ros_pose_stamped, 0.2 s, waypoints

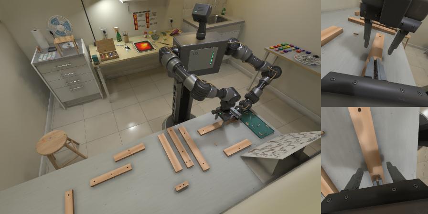R 446 77 55, 0 0 -100, -99 -16 0, 68. L 437 133 43, 23 -88 -41, -97 -26 1, 6. Base. Camera 1021 -526 975, -67 15 -73, 24 97 -2
right_pose: {position: {x: 0.4458, y: 0.0775, z: 0.0552}, orientation: {x: -0.762, y: 0.647, z: 0.001, w: 0.000}}
right_gripper: {position: 0.0682}
left_pose: {position: {x: 0.4371, y: 0.1332, z: 0.0433}, orientation: {x: 0.667, y: -0.509, z: 0.429, w: 0.334}}
left_gripper: {position: 0.0061}
base: {forward: 0.0000, left: 0.0000, turn_left: 0.000}

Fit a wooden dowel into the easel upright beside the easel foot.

right_pose: {position: {x: 0.4457, y: 0.0777, z: 0.0553}, orientation: {x: -0.762, y: 0.647, z: 0.001, w: 0.000}}
left_pose: {position: {x: 0.4363, y: 0.1345, z: 0.0481}, orientation: {x: 0.668, y: -0.509, z: 0.428, w: 0.334}}
left_gripper: {position: 0.0000}
